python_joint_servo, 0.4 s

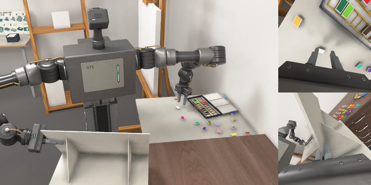R joints 83 82 -103 125 -11 31 -83, 418 -247 1065, 18 95 -27, 81 -30 -50, 3. L joints 103 68 111 131 61 -14 10, 1 539 855, 2 -5 -100, 92 40 0, 38. Torso joints 754. Base. Camera 1306 -180 1798, -82 26 -51, 30 95 0
right.servo_j([1.449, 1.424, -1.792, 2.176, -0.188, 0.547, -1.456])
right.gripper.move(0.003)
left.servo_j([1.802, 1.182, 1.940, 2.286, 1.064, -0.245, 0.176])
left.gripper.move(0.038)
torso.move(0.754)
base.move(0.000, 0.000, 0.000)

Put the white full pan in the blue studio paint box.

right.servo_j([1.441, 1.425, -1.795, 2.173, -0.168, 0.555, -1.459])
right.gripper.move(0.000)
left.servo_j([1.799, 1.225, 2.016, 2.320, 1.000, -0.303, -0.024])
